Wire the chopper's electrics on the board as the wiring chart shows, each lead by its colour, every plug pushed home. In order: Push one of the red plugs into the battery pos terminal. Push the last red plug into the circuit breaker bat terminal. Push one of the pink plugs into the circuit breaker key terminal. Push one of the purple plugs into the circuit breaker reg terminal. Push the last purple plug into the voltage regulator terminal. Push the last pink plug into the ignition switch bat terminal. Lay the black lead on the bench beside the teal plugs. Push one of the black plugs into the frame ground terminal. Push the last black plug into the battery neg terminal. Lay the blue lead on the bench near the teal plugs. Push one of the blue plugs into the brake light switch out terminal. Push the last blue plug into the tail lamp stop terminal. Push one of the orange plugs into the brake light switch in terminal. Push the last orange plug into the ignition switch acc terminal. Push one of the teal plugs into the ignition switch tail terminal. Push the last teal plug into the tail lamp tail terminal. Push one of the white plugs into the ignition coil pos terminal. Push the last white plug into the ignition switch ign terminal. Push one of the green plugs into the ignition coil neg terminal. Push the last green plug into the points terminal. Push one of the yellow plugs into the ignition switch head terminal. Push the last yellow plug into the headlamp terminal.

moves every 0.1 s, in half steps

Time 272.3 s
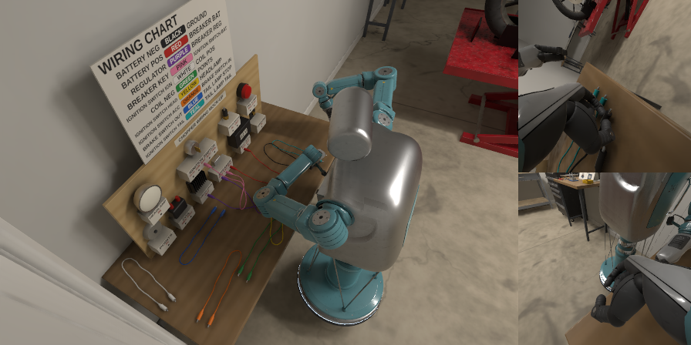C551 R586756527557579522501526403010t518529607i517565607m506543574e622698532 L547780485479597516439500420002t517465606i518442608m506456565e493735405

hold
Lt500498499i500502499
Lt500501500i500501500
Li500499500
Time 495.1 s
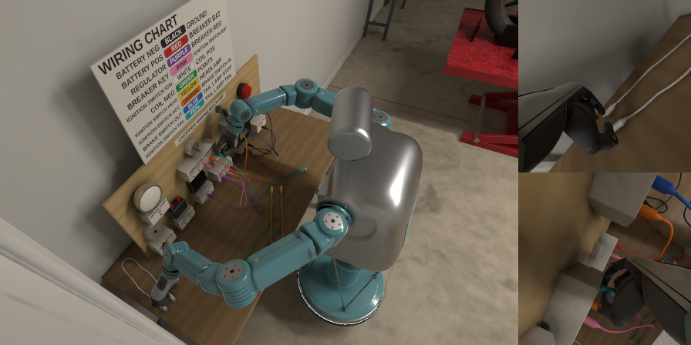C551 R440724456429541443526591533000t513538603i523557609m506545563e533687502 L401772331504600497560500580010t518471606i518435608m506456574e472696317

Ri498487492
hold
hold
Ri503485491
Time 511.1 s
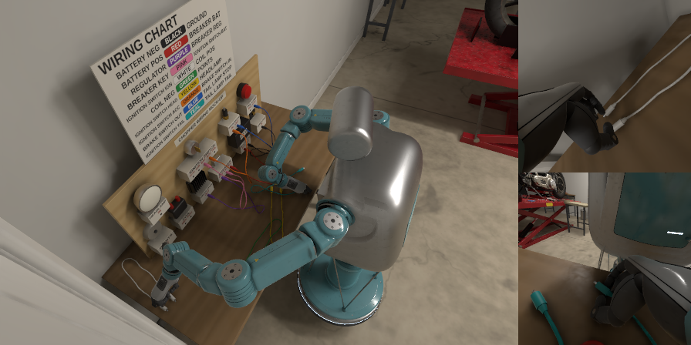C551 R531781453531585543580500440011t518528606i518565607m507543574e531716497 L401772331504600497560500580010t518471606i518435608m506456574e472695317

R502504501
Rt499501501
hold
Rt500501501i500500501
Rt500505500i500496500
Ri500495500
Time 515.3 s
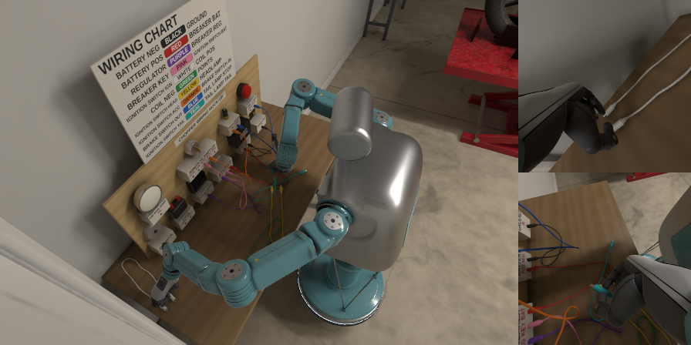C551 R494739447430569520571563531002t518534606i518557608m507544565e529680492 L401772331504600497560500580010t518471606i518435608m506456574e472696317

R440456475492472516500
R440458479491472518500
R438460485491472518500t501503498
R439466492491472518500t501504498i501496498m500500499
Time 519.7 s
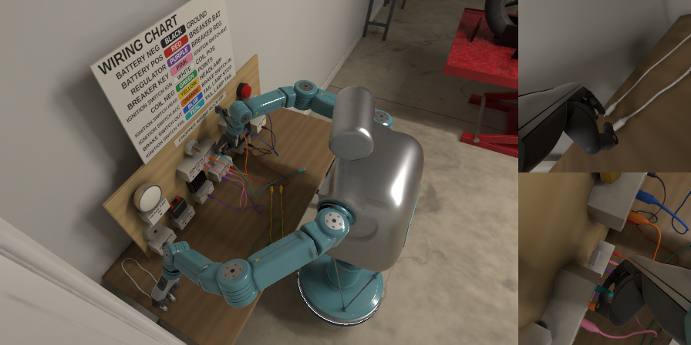C551 R441723456428550452530585544000t516536606i518557608m507545563e531686498 L402772331504600497560500580010t518471606i518435608m506456574e472695317

R490500505
R496500502t504517490i504482488m500500499
R500500500t503515492i503484490
R502500497t503513493i503485491
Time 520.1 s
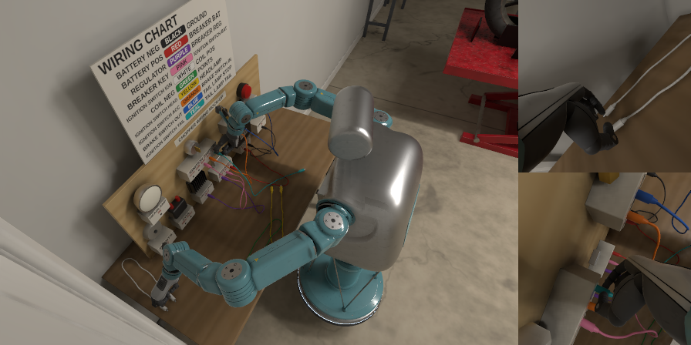C551 R441723456428550452530585544000t517536606i519557609m507545562e531686499 L401772331504600497560500580010t518471606i518435608m506456574e472695317

Rt503512494i503486492
R501500498i502487492
Rt501510495i502489494
Rt501508496i502491495
Rt500504498i501494497
R501500498
Rt501505498
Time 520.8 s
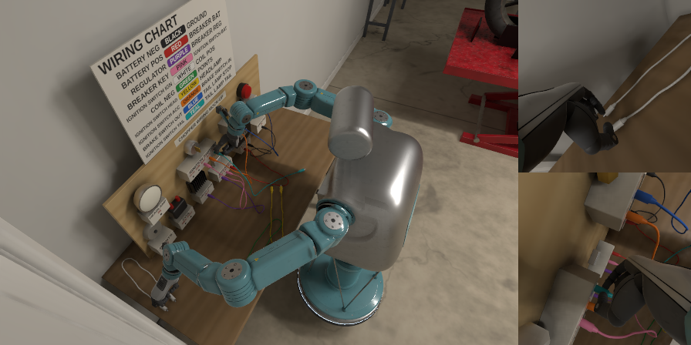C551 R441723456428550452529585544001t517535606i518557609m507545562e531686500 L401772331504600497560500580010t518471606i518435608m506456574e472695317

R504500498t501506497i502493496
Rt501507496i502492495
Rt501509496i502491495
Rt500510495
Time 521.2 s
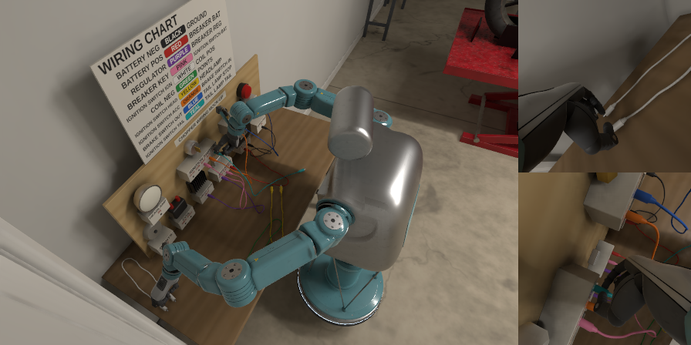C551 R442723456428550452529585544001t518535606i520557609m507545562e531686500 L401772331504600497560500580010t518471606i518435608m506456574e472695317

R501498498i501490494
hold
hold
hold
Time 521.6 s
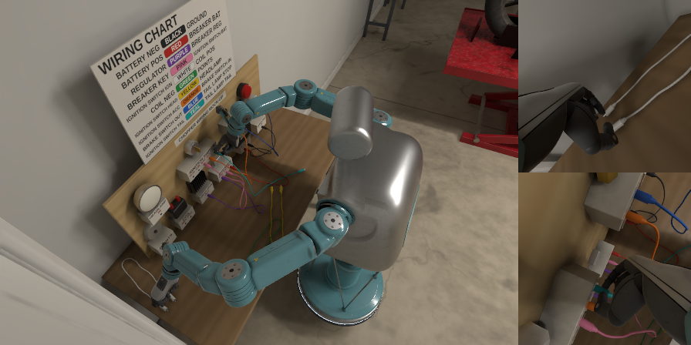C551 R442723456428550452530585544000t517535606i519557609m507545562e531686500 L401772331504600497560500580010t518471606i518435608m506456574e472695317

hold
hold
hold
hold
Ri502490495
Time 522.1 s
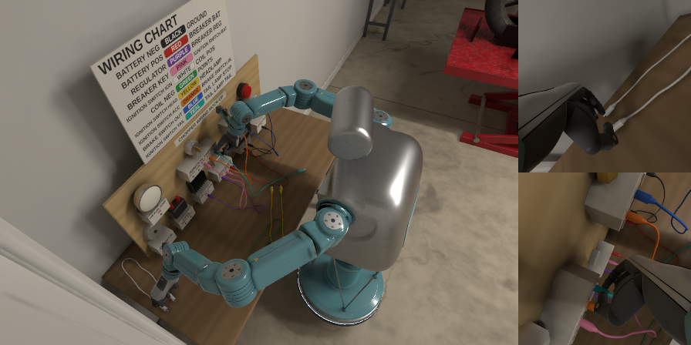C551 R442723456428550452529585544000t517535606i519557609m507545562e531686500 L401772331504600497560500580010t518471606i518435608m506456574e472695317

Rt500504498i500496498
Rt500499500i499500500
Ri499501500
Rt500498500i500502500
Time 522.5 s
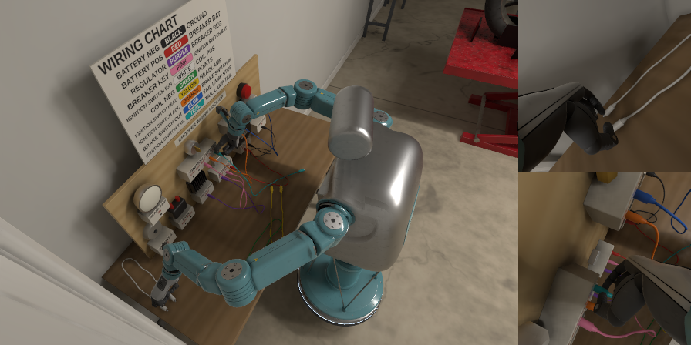C551 R442723456428550452529585544002t517534606i518558609m507545562e531686500 L401772331504600497560500580010t518471606i518435608m506456574e472695317

Rt500497501i500502500
Rt500496500i500504499
Rt500494500i499508499m500499505
Rt500497500i499506499m500499506
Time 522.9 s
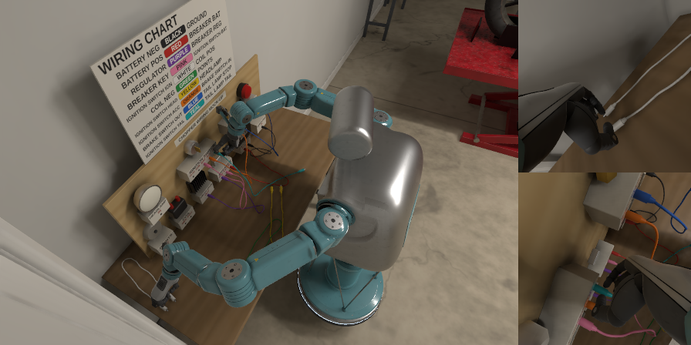C551 R442723456428550452529585544011t517528607i518565608m507544565e531686500 L401772331504600497560500580010t518471606i518435608m506456574e472695317

Rm500500506
Rm500500506
R510494504m499500506
R521488508i500499500
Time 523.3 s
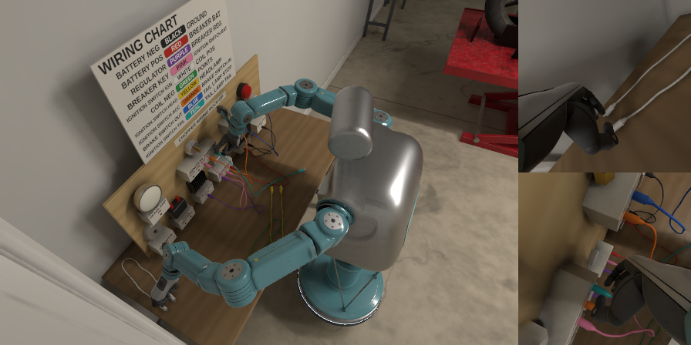C551 R443722456428550452529585544012t517528607i517566608m506544573e532686500 L401772331504600497560500580010t518471606i518435608m506456574e472695317

R538482512501502498500m500500502
R553482517504506498500
R570486513508514498500
R585494503513524498500
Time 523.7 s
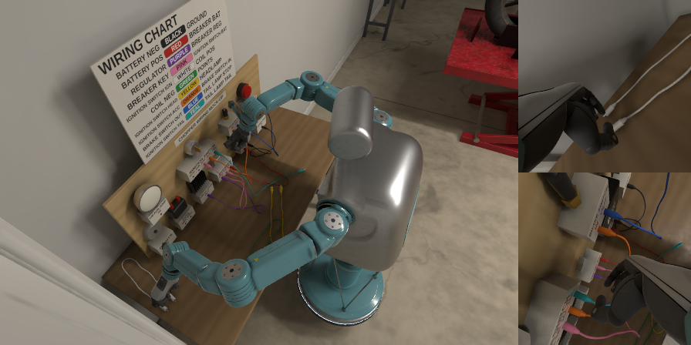C551 R455719459425553460533583546011t517528607i517566608m506543574e538682508 L401772331504600497560500580010t518471606i518435608m506456574e472695317

R593500494517528496500
R593502487515530495500e515460502
R588502484516530493500
R583506481518530494500
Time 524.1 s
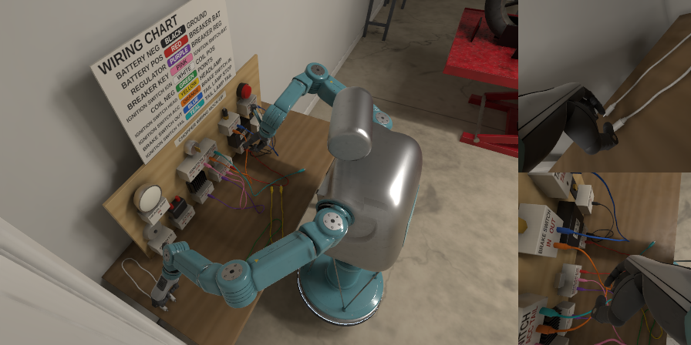C551 R474720457420558483545576546011t517528607i517566608m506544574e542675509 L401772331504600497560500580010t518471606i518435608m506456574e472696317

R573504484516530493500
R564504492512532491500
R556504497509532489500
R554508496507532485500
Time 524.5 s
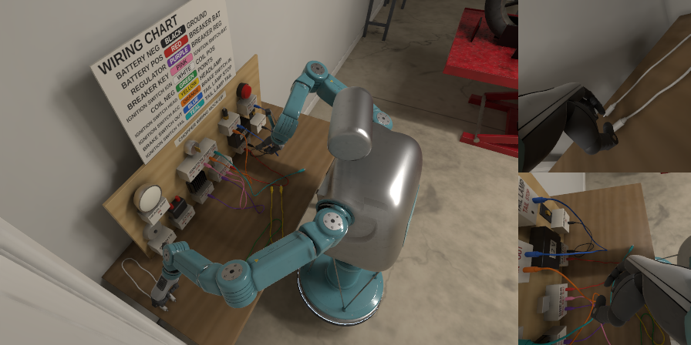C551 R488721457423563506560569540011t517528607i517566608m506544574e540670504 L401772331504600497560500580010t518471606i518435608m506456574e472696317

R553512498505532484500
R549516500505530484500e492486479
R543520499505530484500e495476474
R541524495504532486500
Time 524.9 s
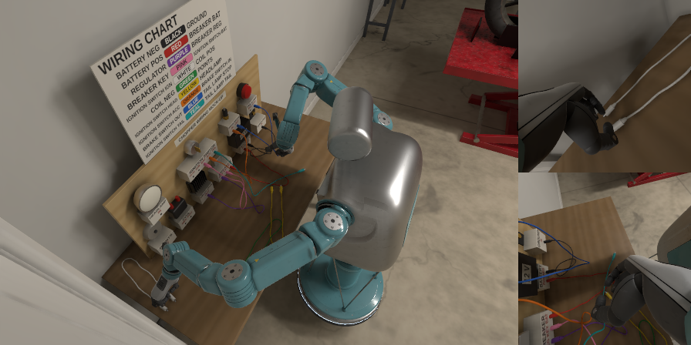C551 R499725457433570525574561527011t517528607i517566608m506544574e538666499 L401772331504600497560500580010t518471606i518435608m506456574e472696317

R538526495504532486500
R537528497504532486500
R536532499505532484500
R532532498504530486500
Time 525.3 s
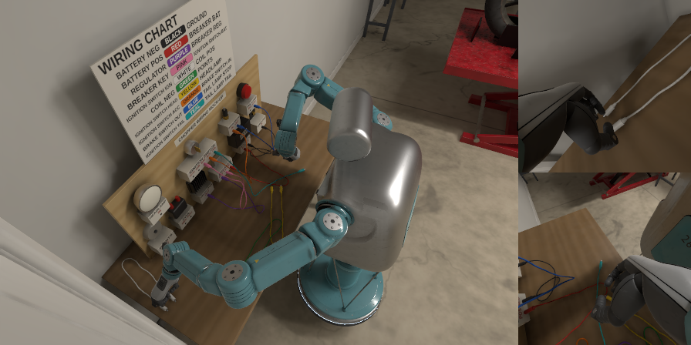C551 R507731457449575542585552511011t517528607i517566608m506544574e535668495 L401772331504600497560500580010t518471606i518435608m506456574e473696317

R531534500504530486500
R532536501504532486500
R533538504502532485500
R530536505502530485500
